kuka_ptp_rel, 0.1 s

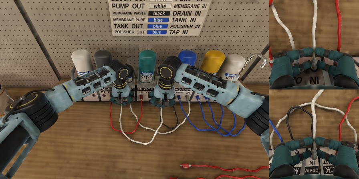R joints 72 33 -74 91 73 -95 -30, 508 -125 91, 3 0 -100, 7 100 0, 1, tips 19 -8 109, 19 9 109, -19 13 108, -19 -13 108. L joints 72 15 -78 65 70 -88 -42, 557 66 45, 3 0 -100, 2 100 0, 1, tips 19 8 109, 19 -9 109, -19 -13 108, -19 13 108. Torso joints 708. Base. Head 0 45. Camera 133 0 570, 71 0 -71, 0 -100 0

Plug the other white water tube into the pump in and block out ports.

R: PTP_REL {A1 0.00, A2 -0.05, A3 -0.01, A4 -0.13, A5 0.00, A6 0.02, A7 -0.07}
R: GRIP(0.0)
L: PTP_REL {A1 0.13, A2 -0.49, A3 0.03, A4 -1.11, A5 0.03, A6 0.13, A7 -0.59}
L: GRIP(0.0)
L: SET_middle({middle_x 0.0, middle_y 1.2, middle_z -0.1})
L: SET_ring({ring_x 0.0, ring_y -1.0, ring_z 0.0})
